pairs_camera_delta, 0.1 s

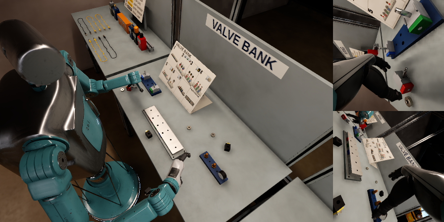R 76 256 817, 44 27 86, 24 -95 18, 96, tips 15 -12 123, 21 106 124, 4 106 125. L -246 -205 1307, -56 31 77, -39 73 -57, 75, tips 15 -2 125, 24 -92 126, 7 -92 126. Base. Camera 977, 0 -61 -79

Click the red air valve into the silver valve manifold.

R: position x=+0 y=+0 z=+0 thumb thumb_x=+0 thumb_y=+0 thumb_z=+0 index index_x=+0 index_y=+0 index_z=+0 | L: position x=+0 y=+5 z=+6 rotation rx=-0.1 ry=-1.3 rz=-2.0 grip=+2 thumb thumb_x=+0 thumb_y=+1 thumb_z=+0 index index_x=+0 index_y=-1 index_z=+0 middle middle_x=+0 middle_y=-1 middle_z=+0 | base forward=+0 left=+0 turn_left=+0.0
